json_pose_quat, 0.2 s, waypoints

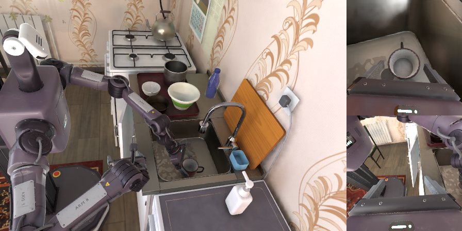R 371 -193 928, -16 82 -54, 99 13 -10, 110. L 686 -155 750, 59 -26 -77, -40 -91 0, 110. Camera 359 -746 1707, 23 69 -69, 97 -21 13
{"right": {"position": [0.371, -0.193, 0.928], "rotation": [0.385, -0.598, -0.644, -0.283], "gripper": 0.110}, "left": {"position": [0.686, -0.155, 0.750], "rotation": [0.070, 0.919, -0.195, 0.335], "gripper": 0.110}}

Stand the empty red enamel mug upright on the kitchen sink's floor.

{"left": {"position": [0.671, -0.147, 0.785], "rotation": [0.070, 0.919, -0.194, 0.335]}}
